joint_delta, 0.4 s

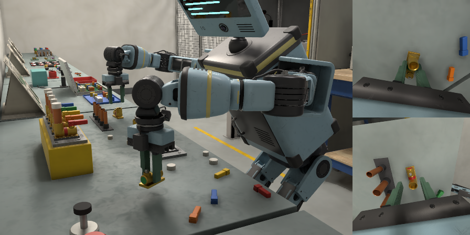R joints 126 74 -82 99 -88 101 -72, 483 -461 79, 0 -1 -100, -99 -13 0, 45. L joints 131 46 -96 76 -85 92 -122, 608 348 53, 0 0 -100, -48 88 0, 23. Torso joints 333. Base. Camera 877 1118 408, -39 -89 -25, -91 40 -1

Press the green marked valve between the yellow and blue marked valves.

R500500500500500500500500 L534490515511516541576477 B500500500
